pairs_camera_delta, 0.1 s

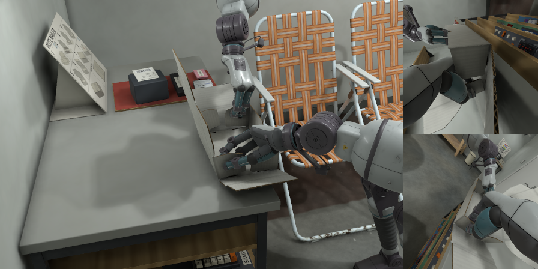R 109 -70 1319, -11 87 48, 18 49 -85, 0, tips 23 47 152, 29 64 155, 6 63 154. L 69 69 1099, -85 52 10, 20 49 -85, 0, tips 23 -49 153, 32 -65 154, 6 -66 155. Base. Camera 1470, -6 -86 -50

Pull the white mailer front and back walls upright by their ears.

R: position x=+0 y=+0 z=+0 rotation rx=+0.2 ry=+0.0 rz=-0.1 thumb thumb_x=+5 thumb_y=+34 thumb_z=-16 index index_x=+0 index_y=-25 index_z=-12 middle middle_x=+1 middle_y=-10 middle_z=-6 | L: position x=+2 y=+4 z=+3 rotation rx=-0.8 ry=-1.5 rz=+2.7 thumb thumb_x=+3 thumb_y=-33 thumb_z=-16 index index_x=-3 index_y=+20 index_z=-11 middle middle_x=+1 middle_y=+16 middle_z=-9 | base forward=+0 left=+0 turn_left=+0.0
